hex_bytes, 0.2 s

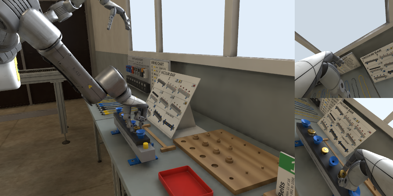R -59 320 813, 0 100 -1, 74 1 68, 12, tips 15 31 134, 17 69 135, 7 48 68, -11 46 60. L -158 -91 1338, 0 100 0, -84 0 -54, 104, tips 9 10 133, 25 -112 135, 6 -113 135, -11 -113 131. Camera 415, -1 24 97, 100 5 0

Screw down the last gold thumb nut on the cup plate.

7FE8057F97F9809B50FFF800800800800800800800800800800800800800800800800800800000800800800800800800800800800800800800
